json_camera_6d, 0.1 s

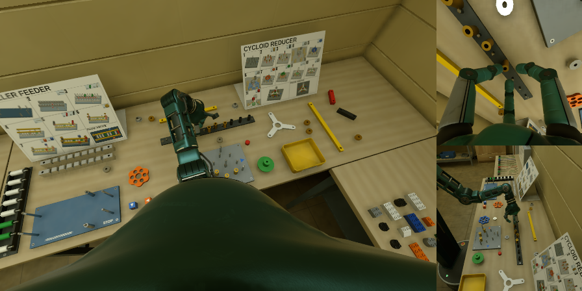R -98 -77 856, 0 48 88, -71 61 -34, 28, tips 0 -22 152, 20 11 152, -19 11 152. Base. Camera 792, 0 -48 -88
{"arm": {"position": [-0.098, -0.077, 0.856], "rotation": [0.701, 0.624, -0.345, -0.713, 0.614, -0.340], "gripper": 0.028, "thumb": [0.000, -0.022, 0.152], "index": [0.020, 0.011, 0.152], "middle": [-0.019, 0.011, 0.152]}, "base": [0.000, 0.000, 0.000]}

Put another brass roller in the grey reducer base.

{"arm": {"position": [-0.102, -0.084, 0.859], "rotation": [0.689, 0.637, -0.346, -0.725, 0.605, -0.329], "gripper": 0.028, "thumb": [0.000, -0.022, 0.152], "index": [0.020, 0.011, 0.152], "middle": [-0.020, 0.011, 0.152]}, "base": [0.000, 0.000, 0.000]}
